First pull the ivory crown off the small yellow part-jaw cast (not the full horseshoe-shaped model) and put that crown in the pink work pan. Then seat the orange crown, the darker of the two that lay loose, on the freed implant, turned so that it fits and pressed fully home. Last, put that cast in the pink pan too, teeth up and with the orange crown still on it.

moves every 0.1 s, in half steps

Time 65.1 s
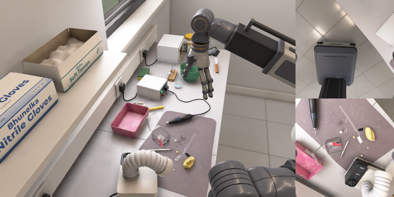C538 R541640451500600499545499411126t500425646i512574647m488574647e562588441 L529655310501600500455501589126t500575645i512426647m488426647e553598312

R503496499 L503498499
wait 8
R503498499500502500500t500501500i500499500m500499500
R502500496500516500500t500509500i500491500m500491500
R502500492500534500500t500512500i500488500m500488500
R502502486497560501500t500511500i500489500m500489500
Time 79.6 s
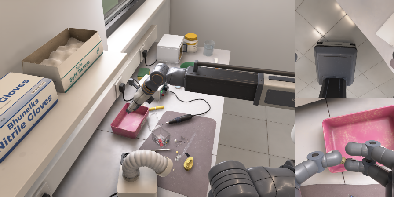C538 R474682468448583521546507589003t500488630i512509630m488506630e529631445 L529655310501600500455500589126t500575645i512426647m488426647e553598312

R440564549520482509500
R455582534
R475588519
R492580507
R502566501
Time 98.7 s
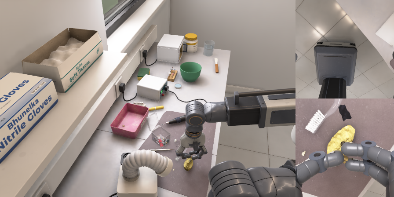C538 R536705418502600505599497516000t500490629i512504630m488508631e559641411 L529655310501600500455500589126t500575645i512426647m488426647e553598312

R499520511491494505500
R501514507495496502500
R502510501
R502506501
hold
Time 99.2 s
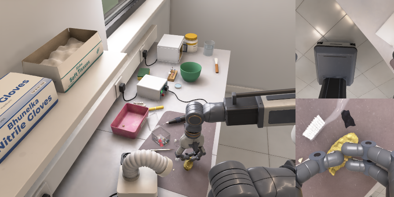C538 R535710419500600500598500519000t500490629i512504630m488508631e559644414 L529655310501600500455500589126t500575645i512426647m488426647e553598312

hold
R503498499
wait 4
R502500501
R502502501
R502504501
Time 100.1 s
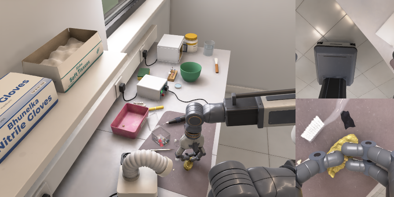C538 R535711419500600500598500519000t500490629i512504630m488508631e559645414 L529655310501600500455500589126t500575645i512426647m488426647e553598312

hold
R503496499
R501496498
hold
hold
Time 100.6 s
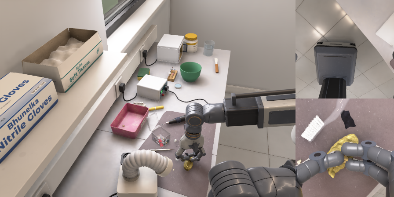C538 R535711419500600500598500519000t500491629i512504630m488507631e559645414 L529655310501600500455500589126t500575645i512426647m488426647e553598312

R502498501
hold
hold
R501498498
hold
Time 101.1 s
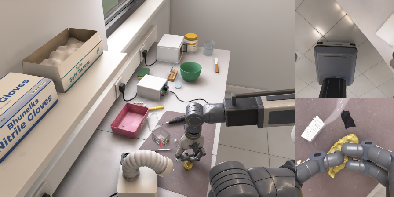C538 R535711419500600500598500519000t500491629i512504630m488507631e559645414 L529655310501600500455500589126t500575645i512426647m488426647e553598312

hold
hold
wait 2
R502498501
hold
hold
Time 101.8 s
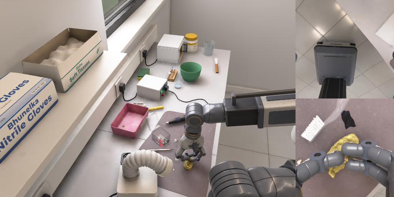C538 R535711419500600500598500519000t500491629i512504630m488507631e559645414 L529655310501600500455500589126t500575645i512426647m488426647e553598312

R500498500t500501500m500496498
hold
R503500499
R503502499
R503504499
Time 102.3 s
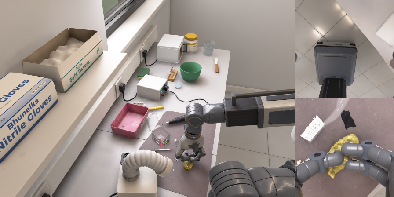C538 R535711419500600500598500519000t500490629i512504630m488507630e559645414 L529655310501600500455500589126t500575645i512426647m488426647e553598312

R502496501
hold
hold
R501498498
hold
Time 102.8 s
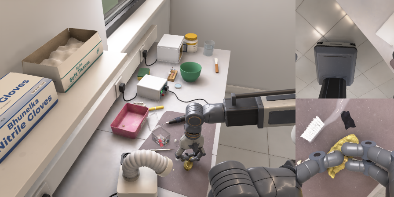C538 R535711419500600500598500519000t500490629i512504630m488507631e559645414 L529655310501600500455500589126t500575645i512426647m488426647e553598312

hold
R502496501
R502494501
R503492499
hold
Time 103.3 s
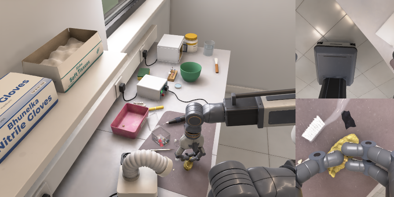C538 R535710419500600500598500519000t500490629i512504630m488507631e559645414 L529655310501600500455501589126t500575645i512426647m488426647e553598312

R501498498
R501500498
R503500499
hold
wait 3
R500500500
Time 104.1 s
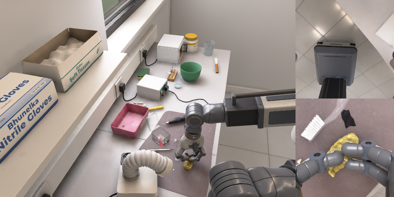C538 R535711419500600500598500519000t500490629i512504630m488507631e559645414 L529655310501600500455500589126t500575645i512426647m488426647e553598312

R500502500
R503502499
R503502499
R502496501
hold
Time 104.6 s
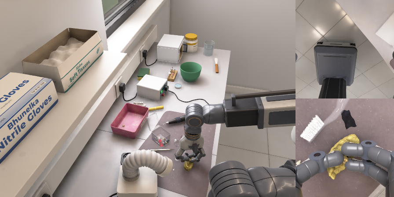C538 R535711419500600500598500519000t500490629i512504630m488507631e559646414 L529655310501600500455500589126t500575645i512426647m488426647e553598312

hold
R501498498
hold
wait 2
R503498499
R503500499
